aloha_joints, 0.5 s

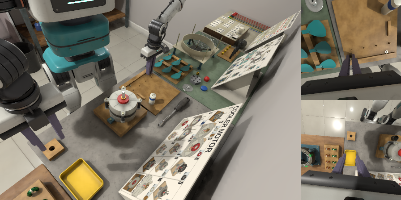R joints 102 47 -96 84 98 -94 30, 522 -287 200, 0 0 -100, -13 99 0, 39. L joints 71 71 -96 136 69 -78 -104, 291 267 20, 0 0 -100, 15 -99 0, 9. Torso joints 372. Base. Camera 815 -254 654, -43 48 -76, 62 77 13
[1.242, 1.248, -1.675, 2.372, 1.196, -1.361, -1.819, 0.07, 1.788, 0.817, -1.673, 1.474, 1.713, -1.639, 0.524, 0.31, 0.372, 0.000, 0.000, 0.000]

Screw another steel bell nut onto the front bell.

[1.377, 1.198, -1.608, 2.384, 1.369, -1.474, -1.371, 0.00, 1.788, 0.817, -1.673, 1.473, 1.713, -1.640, 0.523, 0.31, 0.371, 0.000, 0.000, 0.000]
